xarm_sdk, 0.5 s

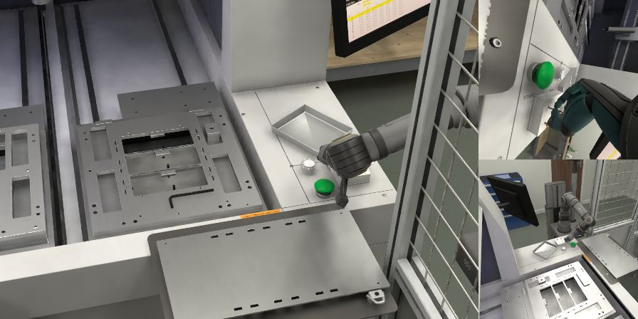R 429 -165 36, -66 -31 -69, 50 -86 -9, 0, tips 15 29 90, 16 45 93, 5 36 58. Camera 932 923 979, -20 -76 -62, -97 25 0
arm.set_servo_cartesian([428.8, -165.5, 35.7, -172.5, 46.3, 35.4])
arm.set_gripper_position(0)
arm.move_thumb(14.5, 29.1, 90.4)
arm.move_index(15.6, 44.5, 92.6)
arm.move_middle(5.4, 36.4, 57.8)

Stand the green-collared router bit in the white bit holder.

arm.set_servo_cartesian([428.5, -165.0, 32.0, -172.9, 46.7, 35.2])
arm.set_gripper_position(10)
arm.move_thumb(14.8, 27.0, 90.4)
arm.move_index(15.6, 45.5, 92.5)
arm.move_middle(5.4, 36.4, 57.7)
